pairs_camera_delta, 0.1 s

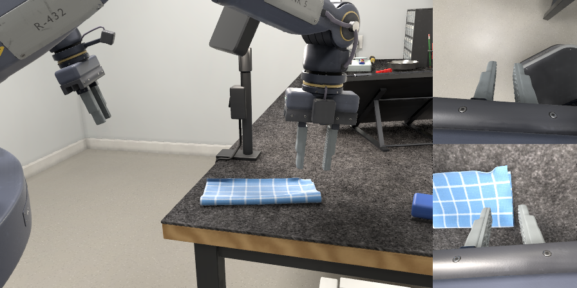R 165 30 684, -4 95 30, 99 7 -8, 34. L -244 -60 858, 35 87 34, -12 40 -91, 21. Camera 297, -5 -95 -30

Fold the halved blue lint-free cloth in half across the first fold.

R: position x=+0 y=+10 z=+8 rotation rx=-0.1 ry=-0.3 rz=-0.6 | L: position x=+0 y=+0 z=+0 grip=+1
